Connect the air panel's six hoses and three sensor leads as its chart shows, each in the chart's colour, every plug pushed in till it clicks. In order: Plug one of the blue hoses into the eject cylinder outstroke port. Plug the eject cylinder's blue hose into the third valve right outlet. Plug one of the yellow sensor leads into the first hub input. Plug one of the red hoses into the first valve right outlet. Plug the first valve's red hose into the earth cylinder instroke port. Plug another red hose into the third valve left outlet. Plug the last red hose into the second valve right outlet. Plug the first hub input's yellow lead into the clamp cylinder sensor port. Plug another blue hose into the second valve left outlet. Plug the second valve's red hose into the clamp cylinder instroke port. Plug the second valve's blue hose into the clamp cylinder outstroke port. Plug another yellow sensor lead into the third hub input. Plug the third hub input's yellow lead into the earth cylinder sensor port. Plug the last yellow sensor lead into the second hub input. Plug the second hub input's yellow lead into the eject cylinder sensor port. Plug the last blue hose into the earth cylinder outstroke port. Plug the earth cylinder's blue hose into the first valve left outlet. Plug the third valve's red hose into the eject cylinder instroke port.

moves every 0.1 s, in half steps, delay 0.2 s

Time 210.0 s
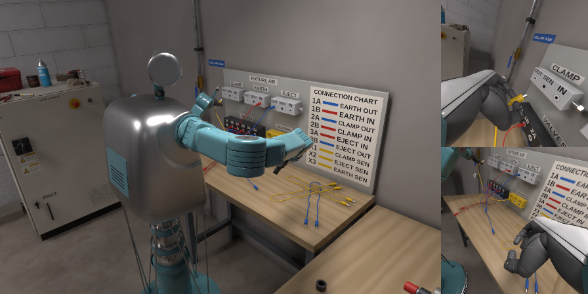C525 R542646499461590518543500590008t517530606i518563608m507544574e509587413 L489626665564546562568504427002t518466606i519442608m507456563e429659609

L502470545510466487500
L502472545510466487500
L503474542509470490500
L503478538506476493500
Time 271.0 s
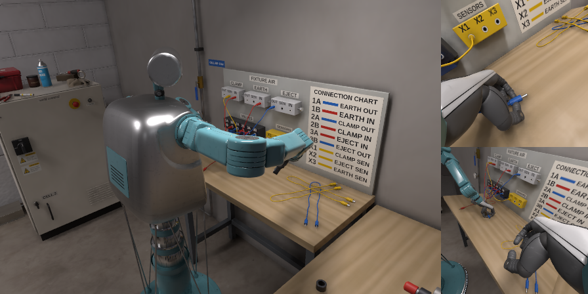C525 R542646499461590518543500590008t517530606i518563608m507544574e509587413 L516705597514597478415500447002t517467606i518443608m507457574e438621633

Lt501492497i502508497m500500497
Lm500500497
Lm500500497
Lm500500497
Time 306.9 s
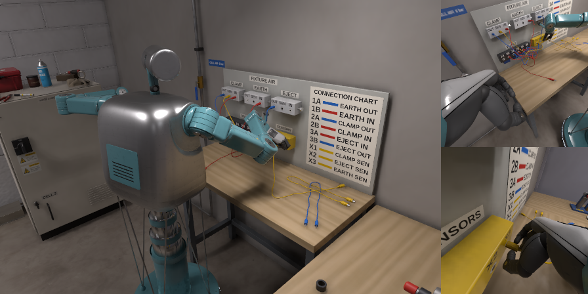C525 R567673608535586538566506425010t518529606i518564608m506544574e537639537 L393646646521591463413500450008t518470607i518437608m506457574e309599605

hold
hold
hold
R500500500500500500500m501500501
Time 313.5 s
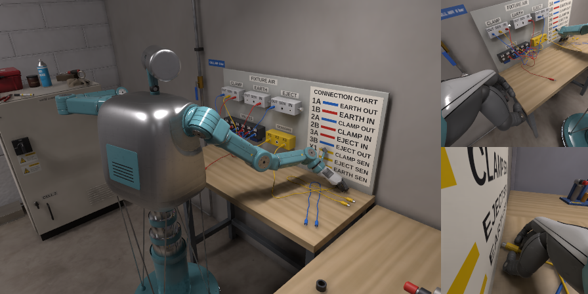C525 R627704553554582521536500407012t517528606i517566607m506544574e528651535 L392646646521591463413500450008t518470607i518437608m506457574e309599605

Rt500503500i501495500
Ri501495500
Rt500502500
Rt500499500i500499500
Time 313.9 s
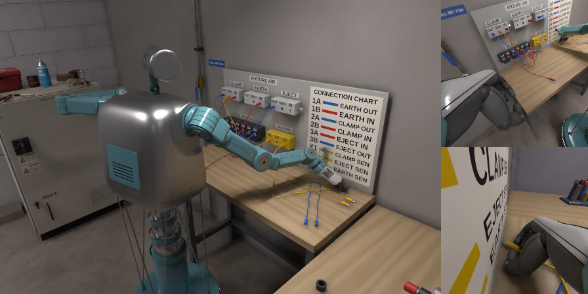C525 R627704554554582521536500407006t518531606i518561608m506544574e529651535 L392646646521591463413500450008t518470607i518437608m506457574e309599605

Rt500502498i500497498m500500499
Rt500505498i501495497m500500497
Rt500507497i501494497
Rt500507497i501492497m500500497
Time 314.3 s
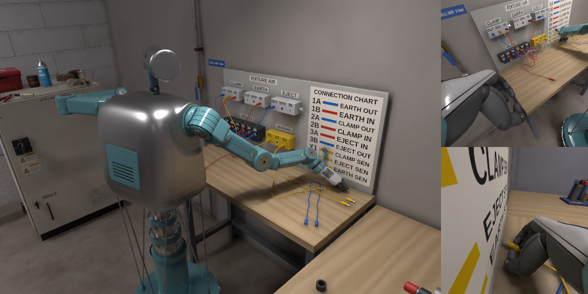C525 R627704554554582521536500407004t518532605i519559607m506544573e529651535 L392646646521591463413500450008t518470607i518437608m506457574e309599605

Rt500507498m500500497
Rm500500497
Rm500500497
hold
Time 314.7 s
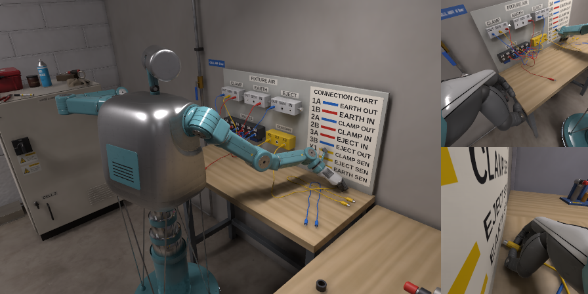C525 R627704554554582521536500407002t518534605i518558607m507544569e529651535 L392646646521591463413500450008t518470607i518437608m506457574e309599605

Rt501507497i502492496m500500497
R497504499t501508497i502491496m500500497
R497500499m500500497
R495494498502500499500i501490495m500501498
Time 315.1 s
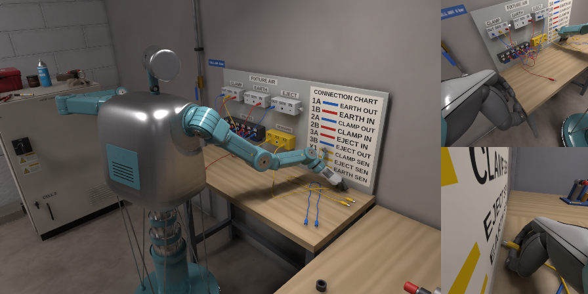C525 R627704554554582521536500407002t518534605i519558607m507544565e528651535 L392646646521591463413500450008t518470607i518437608m506457574e309599605

R491486495503502497500t501507497i501491495m500501498
R483476490503502492500t501504498i501494496
R475470487504500489500t501502499i501496498
R466468482505498487500e454548459
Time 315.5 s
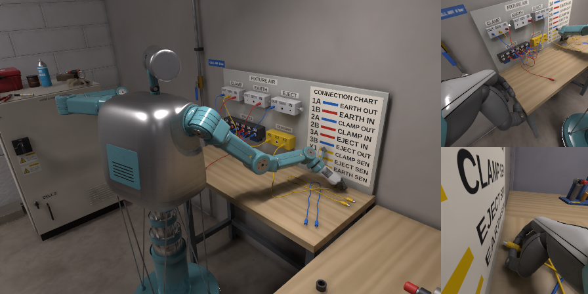C525 R625701552556580521535500407003t518534606i519558608m507545563e525655533 L393646646521591463413500450008t518470607i518437608m506457574e309599605

R458462479506498484500t501503499i501494497
R449456483507496482500t500504498i501493496
R442450488509492481500t500506497i501492495
R439442494510488483500t500507497i501491495e442536447
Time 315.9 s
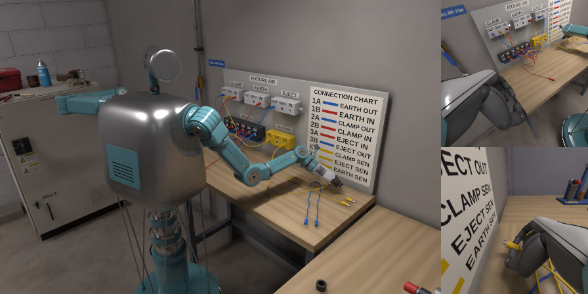C525 R617693549564572526537501407003t518534606i519559608m507545563e513665524 L393646646521591463413500450008t518470607i518437608m506457574e309599605

R435436502509484485500t501508497i502490495e455526432
R430432511508480488500e461518436
R430430515508478488500e460514450
R438436514507480490500
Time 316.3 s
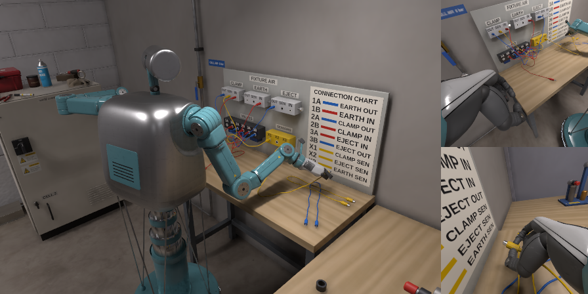C525 R603680549568563538548502412002t518534606i518558608m507545563e503671511 L393646646521591463413500450008t518470607i518437608m506457574e309599605

R449448514506482493500
R464462512504486494500
R475476507503490497500i502491495
R486486504t501504498i501494496
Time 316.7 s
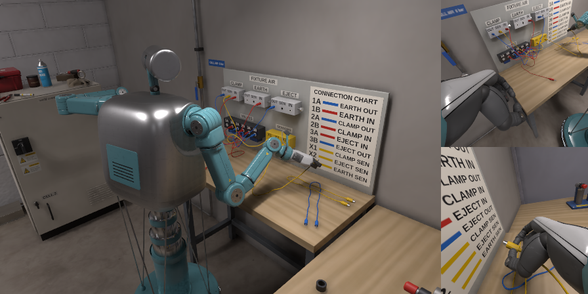C525 R592668553566557549558502419003t518534606i518558608m507545563e497673506 L393646646521591463413500450008t518470607i518437608m506457574e309599605

Rt501502499i501496497
hold
hold
R500500500501500497500
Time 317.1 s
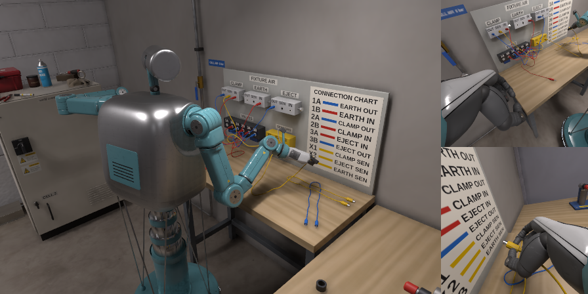C525 R590666553565557551560502420003t518534606i519559608m507545563e496673505 L393646646521591463413500450008t518470607i518437608m506457574e309599605

hold
R500500500500500500500
hold
hold
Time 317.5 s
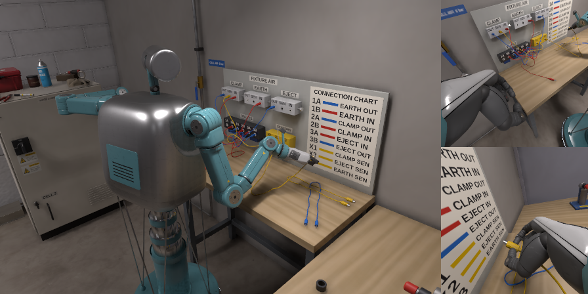C525 R590666553566556551560502420003t518534606i519559608m507545563e495673505 L393646646521591463413500450008t518470607i518437608m506457574e309599605

hold
B500506500
B499516500
B499528499
B499539499
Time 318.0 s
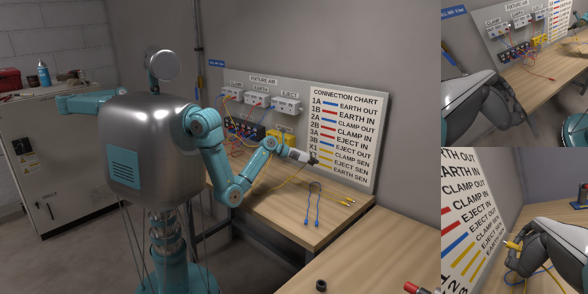C525 R589667554565556551560502420003t518534606i519559608m507545563e493673507 L392646647521591463413500450008t518470607i518437608m506457574e306599606

B499548500
R498500501 B498556500
B498561499
B498564499
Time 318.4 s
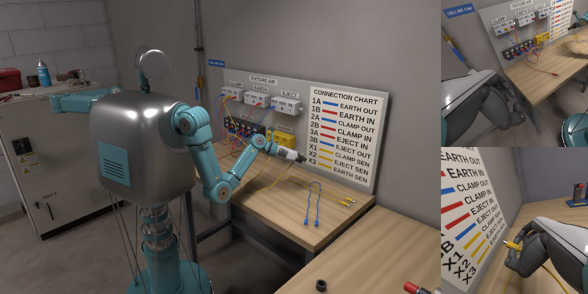C525 R574666564565556551560502420003t518534606i519559608m507545563e476673517 L377646657521591463413500450008t518470607i518437608m506457574e290599617

B498566499
B498565499
B498562500
B499556500
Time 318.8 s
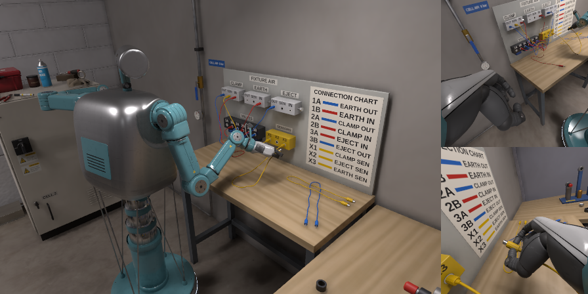C525 R550666578566556550560502420003t518534606i519559608m507545563e452673533 L353646673521591463413500450008t518470607i518437608m506457574e266599633

B499549499
B499541499
B499531500
B499520500
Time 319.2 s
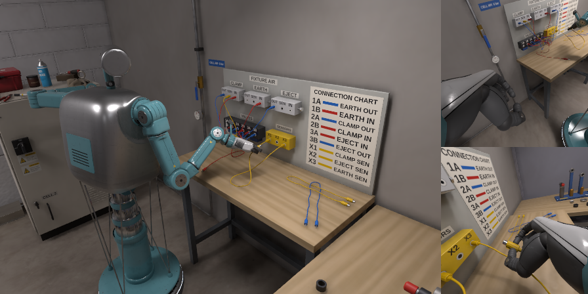C525 R530666591566556550560502420003t518534606i519559608m507545563e434673545 L333646686521590463413500451008t518470607i518437608m506457574e248599646

hold
hold
hold
hold
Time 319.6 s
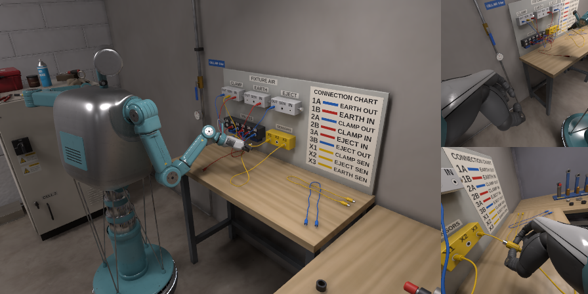C525 R524666595566556550560502420003t518534606i519559608m507545563e430673548 L327646690521590463413500451008t518470607i518437608m506457574e243599648

hold
hold
hold
R501492506502498499500
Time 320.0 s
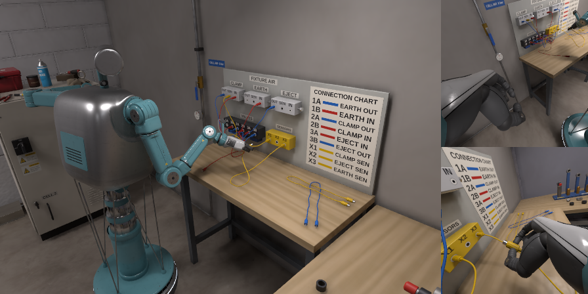C525 R525666595566556550560502420003t518534606i519559608m507545563e430673548 L328646690521591463413500451008t518470607i518437608m506457574e244599648

R499480513502494499500
R497464523503490497500
R498450531507488495500
R498434545508484494500e531492517
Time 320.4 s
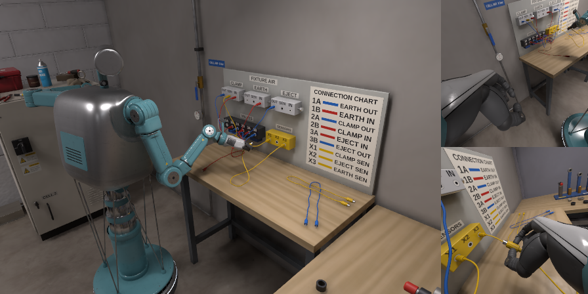C525 R525663597565555553562503421003t518534606i519559608m507545563e431673548 L328646690521591463413500451008t518470607i518437608m506457574e244599648

R497422554509480492500e541488519
R497412558511476491500e546484526
R498410560511476491500e549482531
R498412564511476491500
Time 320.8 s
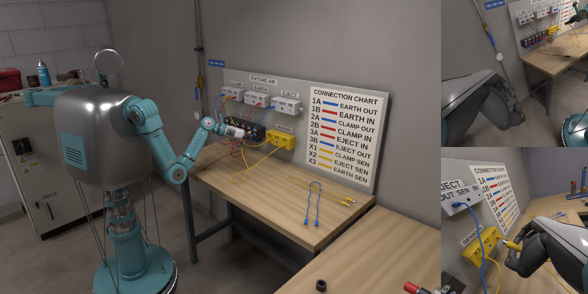C525 R524649607560548564571503430003t518534606i519559608m507545563e439671553 L328646690521591463413500451008t518470607i518437608m506457574e244599648

R496418570512474493500t501503499i501494497
R496424576513474494500
R496430580513476494500
R497440584513478494500t500503499e533470546
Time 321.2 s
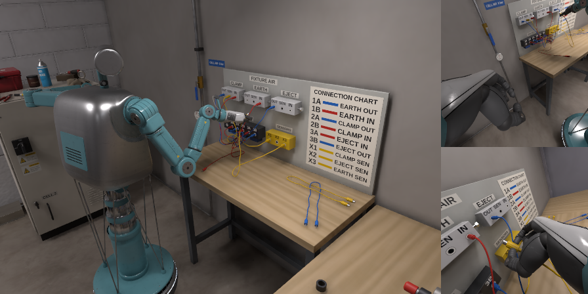C525 R523630622550539577583504444003t518534606i519559608m507545563e449666562 L328646690521591463413500451008t518470607i518437608m506457574e244599648

R497450582511480495500t500504498
R498460571504486498500t501505497i501493496
R498472560499492503500t501506497i501492496
R501486541492500506500t501505498i501493496
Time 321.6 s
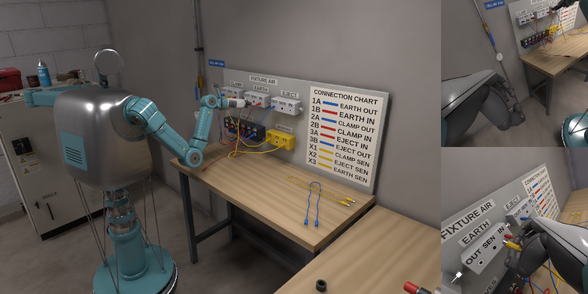C525 R522618639539531587590505458003t518534606i519559608m507545563e455659573 L328646690521591463413500451008t518470607i518437608m506457574e244599648

R504496524485508511500t500502500i500495498
R506504508478516514500
R506510499473520514500t500502499
R508514494471522515500
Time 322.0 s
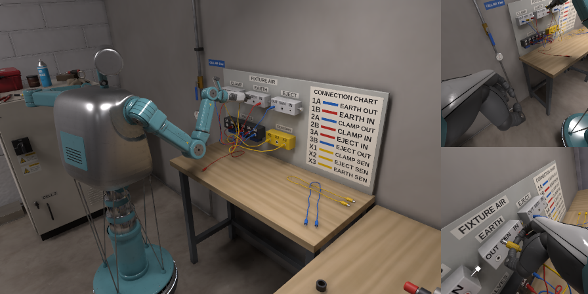C525 R522616647539540583589507455003t519533606i518558608m507545563e458653582 L328646690521591463413500451008t518470607i518437608m506457574e244599648

R508516494472522516500
R509516496472522516500
R509514496470522517500e518458531
R509514496472522516500e517458530
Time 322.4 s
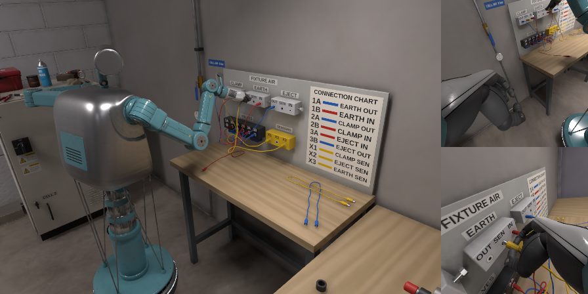C525 R524620645545560566580506440003t518533606i518558608m507545563e460646589 L328646690521591463413500451008t518470607i518437608m506457574e244599648

R509514496473522514500e512460527
R507512497477518512500
R505508498482514510500
R504506498488510507500
